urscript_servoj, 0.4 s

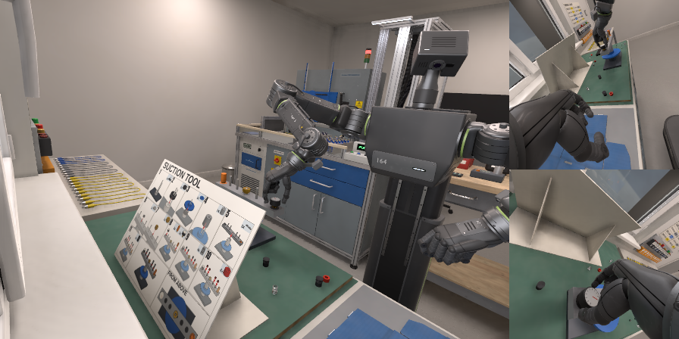R joints 114 41 -126 120 60 -79 120, 502 -197 981, 0 0 -100, 81 -58 0, 24, tips 12 13 105, 13 65 105, 6 36 62, -9 34 53, -18 33 49. L joints 67 71 -72 113 107 -57 -17, 441 211 982, -21 -15 -96, -57 82 0, 17, tips 14 -19 90, 14 -60 92, 5 -37 62, -8 -34 55, -18 -33 50. Torso joints 739. Base. Camera 1056 289 1273, -66 -70 -27, -74 67 8
servoj([1.9818, 0.7131, -2.2003, 2.0927, 1.0529, -1.3864, 2.0861]) # right
rq_move(178) # right
set_thumb([0.012, 0.013, 0.105]) # right
set_index([0.013, 0.065, 0.105]) # right
set_middle([0.006, 0.036, 0.062]) # right
set_ring([-0.009, 0.034, 0.053]) # right
set_little([-0.018, 0.033, 0.049]) # right
servoj([1.1712, 1.2402, -1.2600, 1.9679, 1.8611, -0.9926, -0.2962]) # left
rq_move(202) # left
set_thumb([0.014, -0.019, 0.090]) # left
set_index([0.014, -0.060, 0.092]) # left
set_middle([0.005, -0.037, 0.062]) # left
set_ring([-0.008, -0.034, 0.055]) # left
set_little([-0.018, -0.033, 0.050]) # left
set_torso([0.739])
set_base([0.000, 0.000, 0.0000])

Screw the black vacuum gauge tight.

servoj([1.9778, 0.9938, -2.1981, 2.1340, 0.9737, -0.8753, 1.1934]) # right
rq_move(177) # right
set_thumb([0.012, 0.014, 0.105]) # right
set_middle([0.006, 0.036, 0.063]) # right
set_ring([-0.009, 0.034, 0.055]) # right
servoj([1.1689, 1.2398, -1.2611, 1.9659, 1.8610, -0.9904, -0.2992]) # left
rq_move(200) # left
set_thumb([0.013, -0.019, 0.091]) # left
set_torso([0.740])
set_base([0.000, 0.000, -0.0001])
